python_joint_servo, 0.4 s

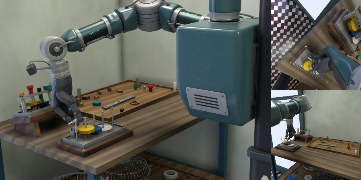R joints 102 2 -112 72 -67 84 -121, 479 101 75, -71 -15 -69, 70 -1 -72, 0, tips 16 37 124, 17 58 125, 7 45 63, -10 43 56, -22 42 51. Torso joints 628. Camera -471 956 518, 62 -74 -27, -77 -64 -3
arm.servo_j([1.778, 0.027, -1.958, 1.250, -1.164, 1.462, -2.115])
arm.gripper.move(0.000)
arm.move_thumb(0.016, 0.037, 0.124)
arm.move_index(0.017, 0.058, 0.125)
arm.move_middle(0.007, 0.045, 0.063)
arm.move_ring(-0.010, 0.043, 0.056)
arm.move_little(-0.022, 0.042, 0.051)
torso.move(0.628)

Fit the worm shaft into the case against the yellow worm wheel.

arm.servo_j([1.774, 0.024, -1.959, 1.242, -1.166, 1.462, -2.119])
arm.move_thumb(0.018, 0.049, 0.120)
arm.move_index(0.018, 0.046, 0.121)
arm.move_little(-0.021, 0.041, 0.051)
